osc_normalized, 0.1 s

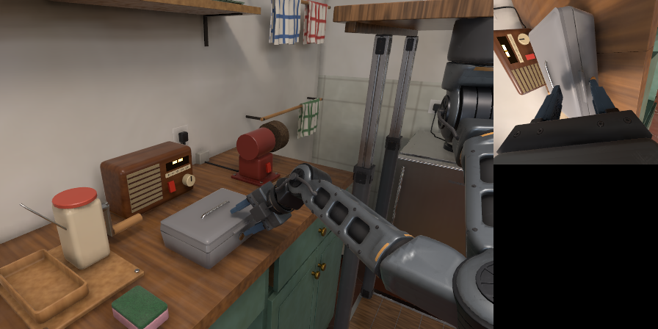R 513 -421 83, 0 -76 -65, 0 65 -76, 53. Camera 1068 -10 501, -76 -54 -36, -59 81 0

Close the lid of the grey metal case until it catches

[-0.001, 0.002, -0.036, 0.000, 0.000, 0.000, -0.14]
